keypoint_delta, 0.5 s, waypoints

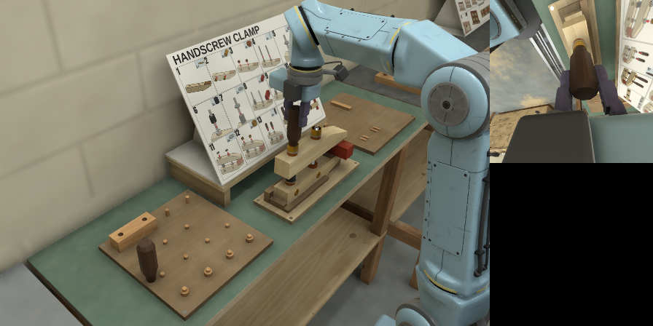R 116 442 794, 0 100 -1, -67 0 74, 29. Base. Camera 665, 0 57 82, 100 0 0

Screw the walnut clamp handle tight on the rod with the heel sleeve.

R487500494464500517538500485
